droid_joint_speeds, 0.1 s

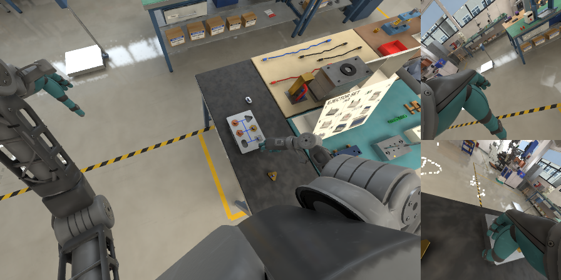R joints -56 13 35 122 73 -62 -76, 172 -395 78, 1 0 -100, 76 65 1, 33, tips 15 22 125, 23 70 126, 6 70 125, -10 40 67. L joints 56 8 -19 92 14 -107 20, 642 154 478, 0 0 -100, -100 0 0, 96, tips 15 12 123, 21 -106 124, 4 -106 125, -13 -107 122. Torso joints 549. Base. Camera 202 -30 834, 25 -18 -95, -59 -81 0

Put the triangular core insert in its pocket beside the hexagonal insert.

[-0.32, -0.07, 0.01, 0.08, 0.24, -0.05, -0.50, 0.68, 0.000, 0.000, 0.000, 0.000, 0.000, 0.000, 0.000, 0.000, 0.000, 0.000, 0.000, 0.000, 0.00, 0.01, 0.00, 0.01, 0.00, -0.01, 0.00, 0.00, 0.000, 0.000, 0.000, 0.000, 0.000, 0.000, 0.000, 0.000, 0.000, 0.000, 0.000, 0.000, -0.003, 0.000, 0.000, 0.00]
